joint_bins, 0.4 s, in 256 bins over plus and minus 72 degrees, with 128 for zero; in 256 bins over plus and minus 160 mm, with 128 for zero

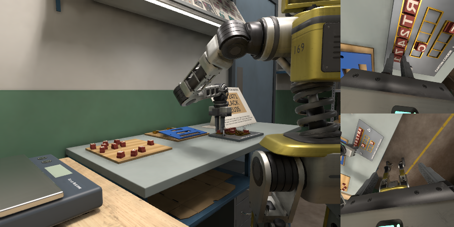R joints 107 35 -73 103 -69 112 -106, 382 -129 374, 0 0 -100, 0 -100 0, 110. L joints 50 31 -57 85 -124 96 -5, 482 177 35, -1 0 -100, -74 -68 0, 19. Torso joints 482. Base. Camera -623 392 227, 99 4 -9, 4 -100 -2

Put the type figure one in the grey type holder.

128 128 128 128 128 128 128 255 128 128 128 128 128 128 128 74 128 128 128 128
